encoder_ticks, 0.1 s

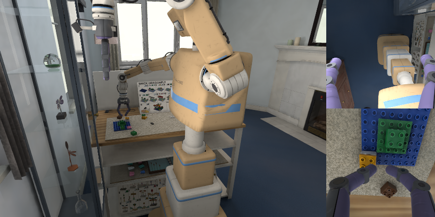R joints 66 67 -87 57 -65 3 76, 345 -603 77, 6 1 -100, 100 8 6, 14, tips 0 -14 146, 0 16 146. L joints 155 -5 -145 66 -80 78 -137, 397 182 545, 4 0 -100, 0 -100 0, 126, tips 0 75 146, 0 -74 147. Torso joints 581. Base. Camera 368 793 641, -22 -91 -35, -97 24 -1
2796,2811,1055,2701,1312,2088,2914,14,0,-14,146,0,16,146,3812,1995,397,2801,1135,2933,491,126,0,75,146,0,-74,147,581,0,0,2048

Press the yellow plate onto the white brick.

2796,2811,1055,2701,1312,2088,2914,7,0,-11,146,0,12,146,3812,1995,397,2801,1135,2933,491,126,0,75,146,0,-74,147,581,0,0,2048
